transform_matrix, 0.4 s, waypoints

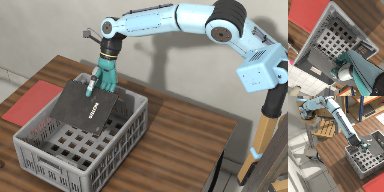R 526 622 988, -64 65 -40, 28 -29 -92, 7, tips 17 36 124, 22 59 126, 4 57 125, -12 56 121, -27 57 108. Camera -519 763 1935, 70 -22 -67, -29 -96 2
matrix: 0.713 0.277 -0.644 0.526 0.701 -0.286 0.653 0.622 -0.003 -0.917 -0.398 0.988; gripper: 0.007; thumb: 0.017 0.036 0.124; index: 0.022 0.059 0.126; middle: 0.004 0.057 0.125; ring: -0.012 0.056 0.121; little: -0.027 0.057 0.108

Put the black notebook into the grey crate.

matrix: 0.718 0.279 -0.638 0.523 0.696 -0.290 0.656 0.651 -0.002 -0.915 -0.402 0.837; gripper: 0.000; thumb: 0.018 0.070 0.106; index: 0.019 0.035 0.115; middle: 0.004 0.049 0.121; ring: -0.012 0.053 0.120; little: -0.027 0.058 0.109
